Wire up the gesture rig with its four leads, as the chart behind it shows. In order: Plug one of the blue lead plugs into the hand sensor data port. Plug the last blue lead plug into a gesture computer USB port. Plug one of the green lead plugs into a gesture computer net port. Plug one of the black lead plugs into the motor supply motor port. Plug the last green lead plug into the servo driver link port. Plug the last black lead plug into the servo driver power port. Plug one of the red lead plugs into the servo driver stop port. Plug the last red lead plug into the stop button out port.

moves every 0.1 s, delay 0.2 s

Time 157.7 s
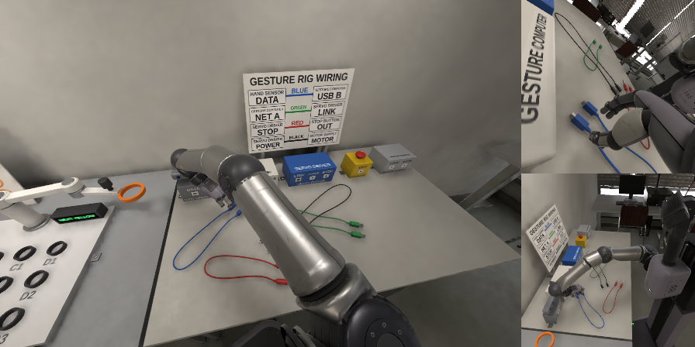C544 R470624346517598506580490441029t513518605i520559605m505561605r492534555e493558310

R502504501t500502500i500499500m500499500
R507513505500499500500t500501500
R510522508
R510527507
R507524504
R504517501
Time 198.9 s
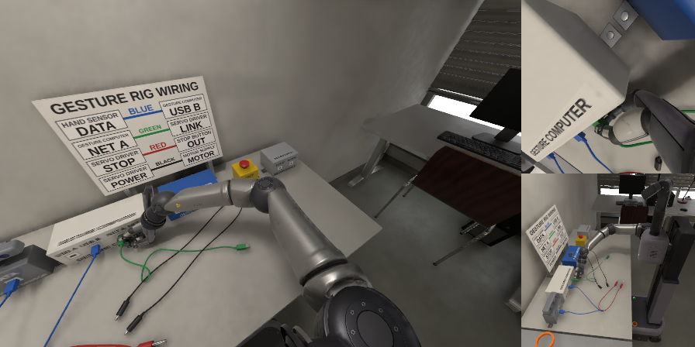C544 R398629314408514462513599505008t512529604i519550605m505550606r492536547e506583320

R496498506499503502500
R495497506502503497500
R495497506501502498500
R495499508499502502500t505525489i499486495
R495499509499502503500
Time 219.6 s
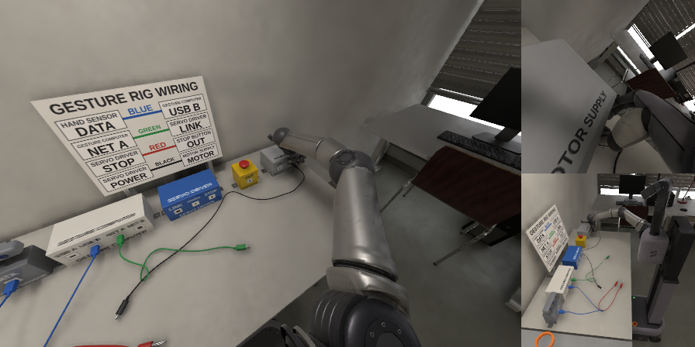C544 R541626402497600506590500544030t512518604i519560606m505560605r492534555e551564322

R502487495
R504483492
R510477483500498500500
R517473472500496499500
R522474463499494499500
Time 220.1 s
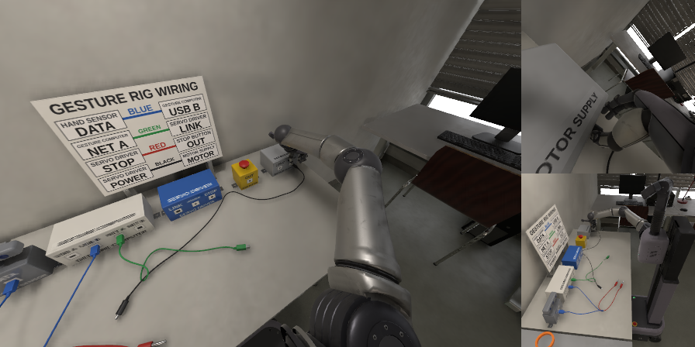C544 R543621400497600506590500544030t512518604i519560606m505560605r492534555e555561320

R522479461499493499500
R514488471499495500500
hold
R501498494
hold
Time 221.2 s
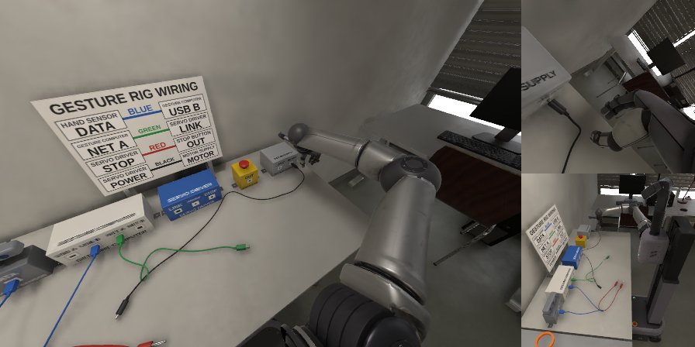C544 R550613387497600505586500551030t512518604i519560606m505560605r492534555e572559310

R477516530t501506499i500497499m500497499r500500499
R480518526t500499500i500501500m500501500r500500501
R485519519
R491518511
R496518504
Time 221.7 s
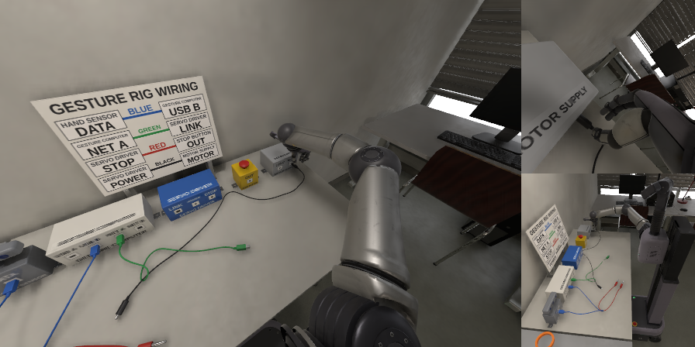C544 R542620399497600504586500551025t513521604i519558605m505559605r491534556e557560319

R498515500
R498512499
hold
R499503499
hold
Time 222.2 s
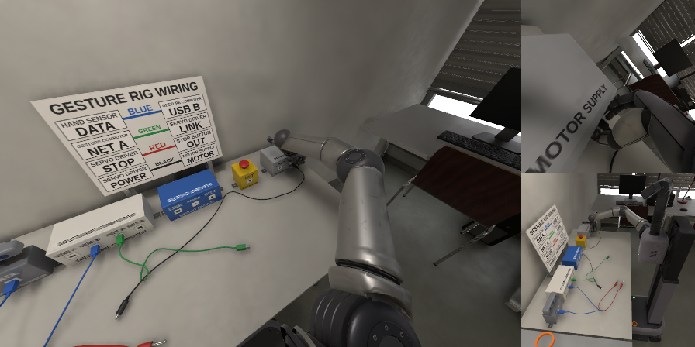C544 R540627400497600504586500551026t512520604i519559605m505559605r491534556e554562320

Rt500504500i500496500m500497500
Rm500496500
Rt500504500m500496500
Rt500503500m500499500r500500499
Rt501511497i500495498m500496498r500500498
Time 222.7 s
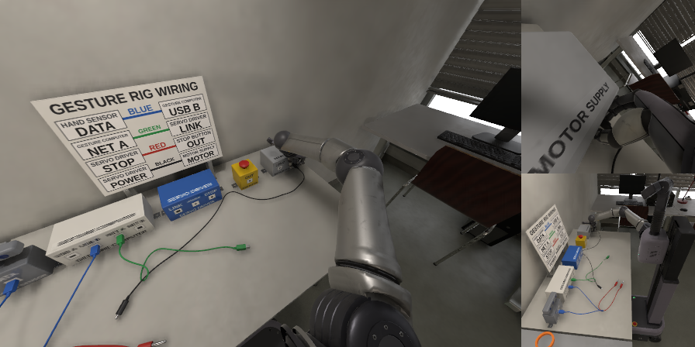C544 R540627400497600504586500551020t513523604i519555605m505556605r491534556e554563320

Rt500503499i500498499m500498499r500500499
Rt501509497i500495499m500495499r500500498
Rt502516494i499492498m500491497r500500498
R499498499t502521491i499490497m500490496r500500498
R498497502r500500498
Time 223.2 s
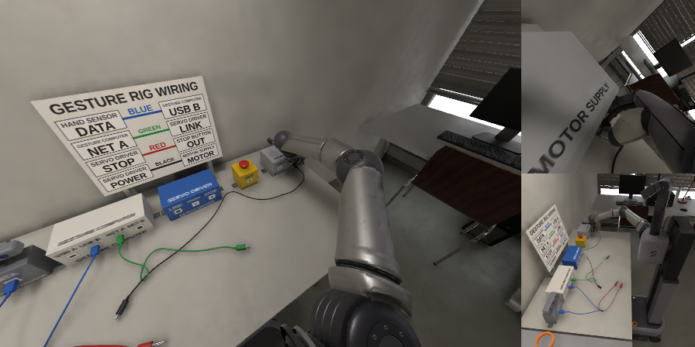C544 R540627400497600504586500551010t513529603i520551604m505553604r491534554e554563320

R496495505t503520492i498490497m499489496r500500498
R496496506r500500498
R495498506t504521491r500500498
R494499505r500501498
R493499505
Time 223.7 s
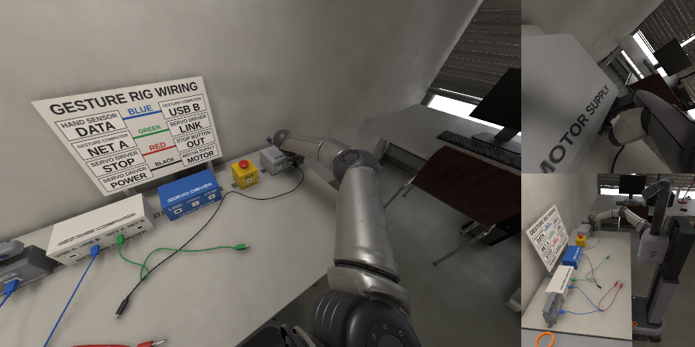C544 R540627401497600504586500551008t511530603i519550604m505552604r491534551e552563321

R493499505t508521491r500501498
R494498506
R494499506
R495499505
R497499502t511522491m499489495r500501499
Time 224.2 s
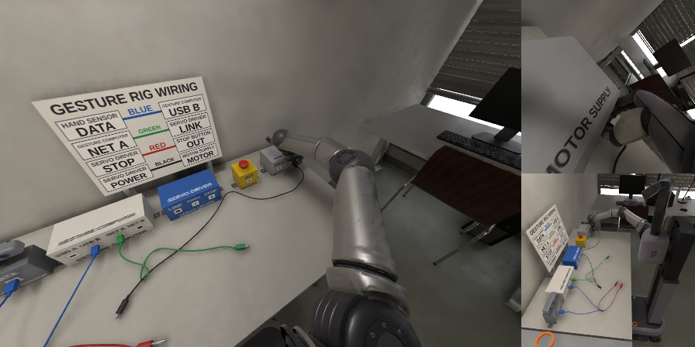C544 R539627403497600504586500551008t508530603i518550604m505552605r491535548e550564322

R499499498
R501499496t512522490
R502499495
R502499496
hold
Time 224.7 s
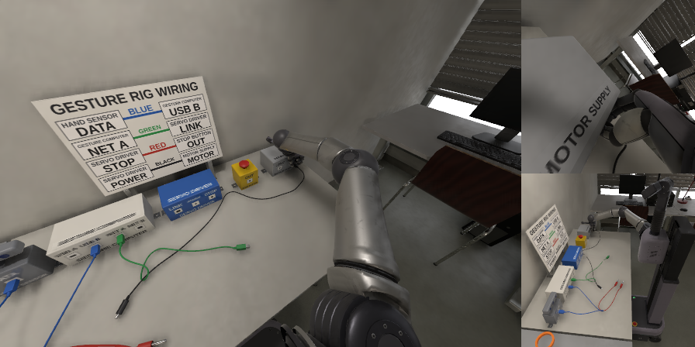C544 R540627401497600505586500551008t510530603i519550605m504551605r491536547e553563321

R502499498500500500500i499489496
Rt509521491
hold
hold
R501500501t508531483i497484493m500486492
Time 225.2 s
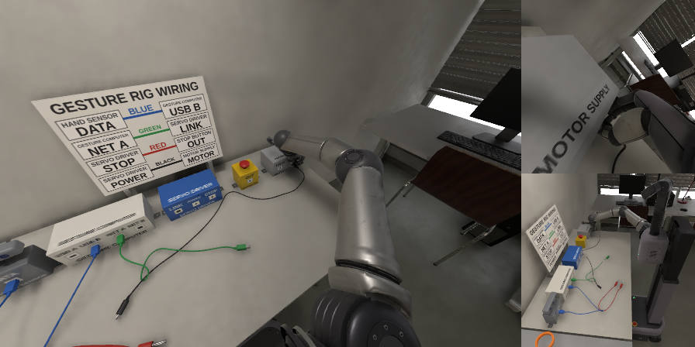C544 R540627401497600505586501552008t512530603i520550605m504551604r491536547e554563320

R500500502t507526487i498487495m500488494
Rt502509497i500496498m500496498
Rt501499500i501501500m499501500
Rt501498500i500503500m499502500
Rt502497500i500504500m499504500
Rt501497500i500505500m500504500
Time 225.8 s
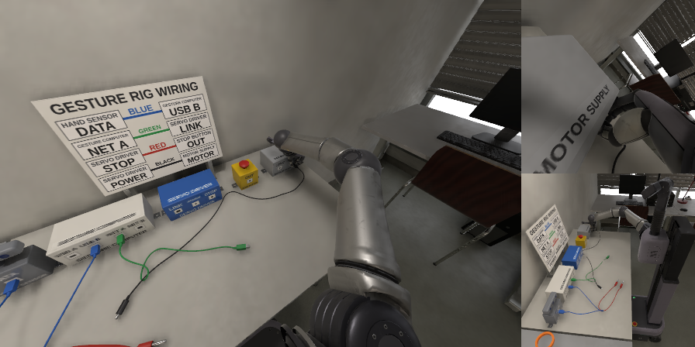C544 R540627401497600504586501551011t511527604i519551604m504551605r491536547e553563321

Rt501492501i500507501m501506501r500499504
Rm501505501
Rt500496500r500499504
Rt500499500m500502500r500499504
R499498499r500499504
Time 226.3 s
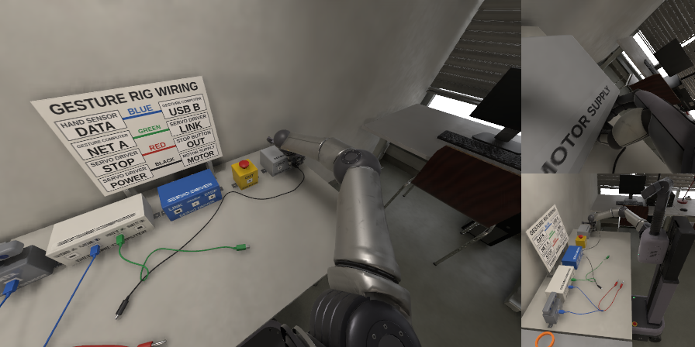C544 R540627401497600505586500551027t513519604i519559605m505559605r491535550e553563321

R499495499i501501500r500499503
R499492498
R500487496i500501500r500500501
R503482493
R510476483
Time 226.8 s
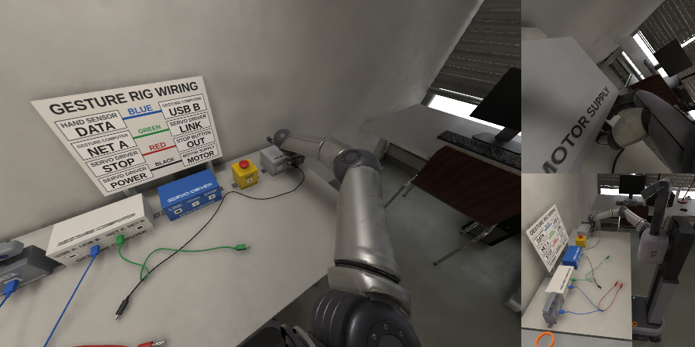C544 R540626401497600505586500551028t512519604i520560605m505560605r491534555e553563321

R517473472e539490481
R523475463e549495475
R524481461e548502474
R517489471e534504480
R508495484e518504489
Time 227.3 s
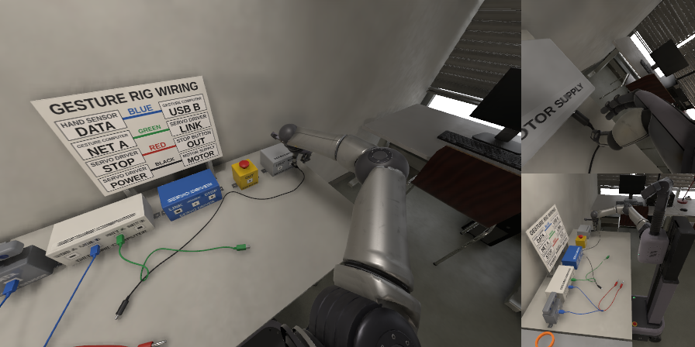C544 R545617394497600505586500551028t512519604i520560605m505560605r491534555e564559315

hold
hold
hold
hold
R494502509i500499500m501499500
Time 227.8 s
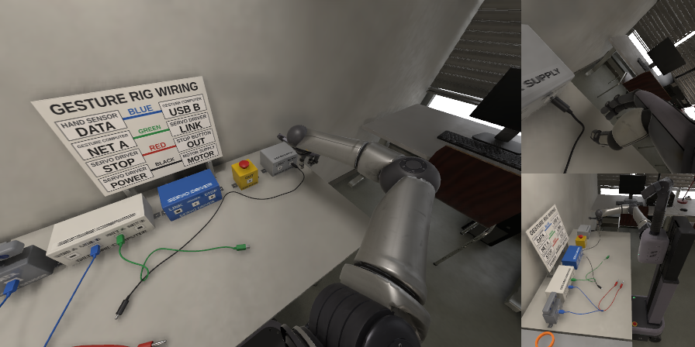C544 R549615387497600505586500551028t512519604i520560605m505560605r491534555e573560310

R488506519
R481510528
R479513531
R481515526
R485516519
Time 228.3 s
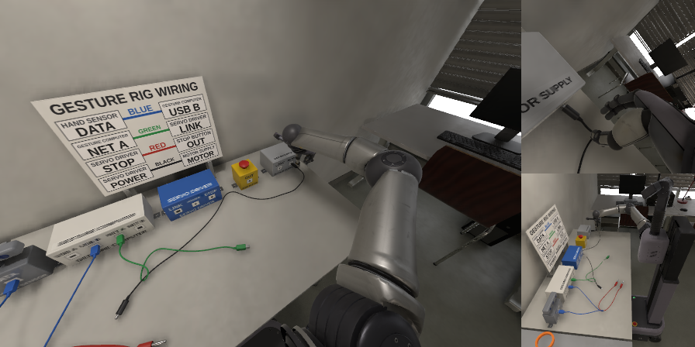C544 R545617393497600504586501551028t512519604i520559605m506559605r491534555e566559314

R491517510
R496517505
R498515502
R499512500
R499508499
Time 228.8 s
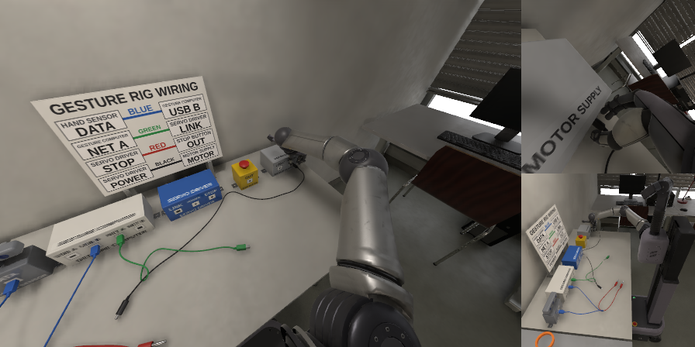C544 R541625400497600504586501551028t512519604i520559605m506559605r491534555e555562320

hold
R500500499
Rt500504500i500496500m500496500
Rt500505500i500495500m500495500
hold
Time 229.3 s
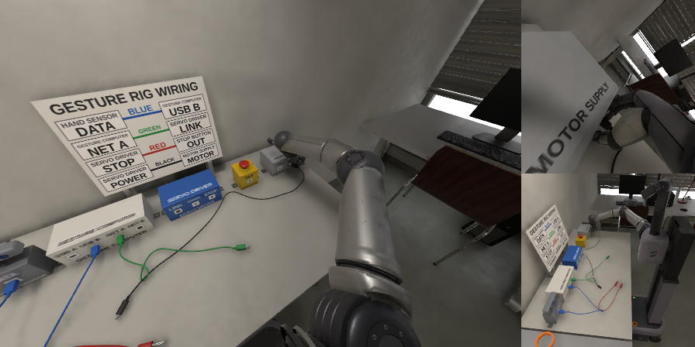C544 R540627400497600505586500551026t513520604i520558605m506558605r491534555e554563320

Rt500503499
Rt501510497i500495498m499495498r500500498
Rt500503500i500495500m500495500r500500501
Rr500500501
Rt500496501i500501500m500501500
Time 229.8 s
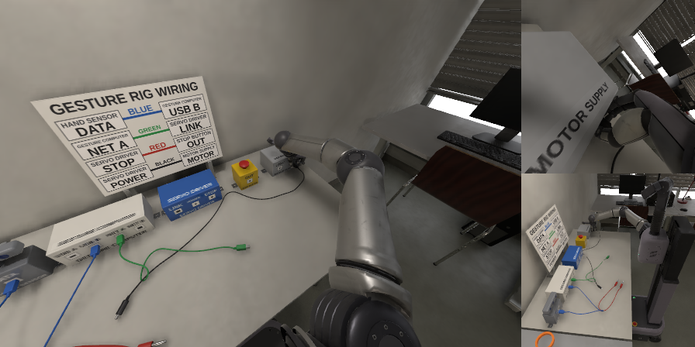C544 R540627400497600505586500551011t513528603i520551605m505552605r491534555e554563320

Rt501508498i500498499m499497498r500500499
Rt502518494i499493497m499492496r500500497
Rt503525490i498488496m499487495
R497498502t502522491m500488495r500500498
R495497505i498489496m500488495r500500498
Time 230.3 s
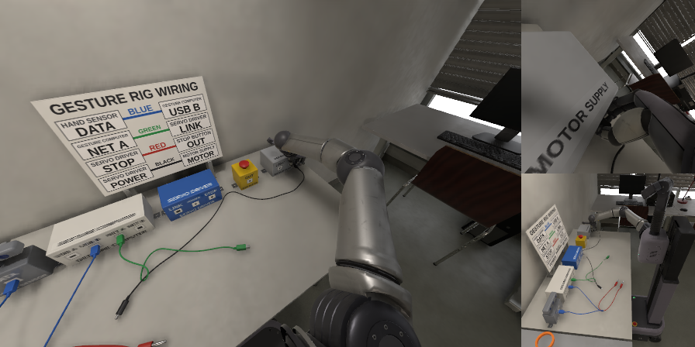C544 R540627400497600505586500551008t513529603i520550605m505550604r491534554e554563320

R494497507t503523490r500500498
R494499507r500500498
R493498507t506522490m499488494r500500498
R492498506
R492496507t509522491r500501498
